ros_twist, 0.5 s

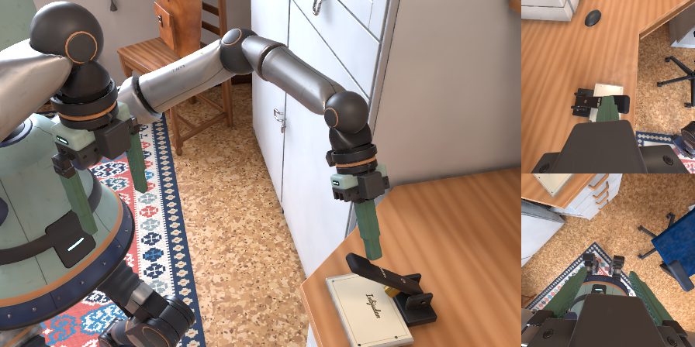R 346 -28 326, 0 0 -100, 0 -100 0, 80. L 635 215 171, 46 -29 -84, -54 -84 0, 0. Camera 741 -288 742, -41 64 -65, 84 54 0

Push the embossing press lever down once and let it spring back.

right_twist: {linear: {x: 0.000, y: 0.000, z: 0.000}, angular: {x: 0.00, y: 0.00, z: 0.00}}
right_gripper: {position: 0.080}
left_twist: {linear: {x: -0.014, y: -0.016, z: -0.049}, angular: {x: 0.00, y: 0.00, z: 0.00}}
left_gripper: {position: 0.000}
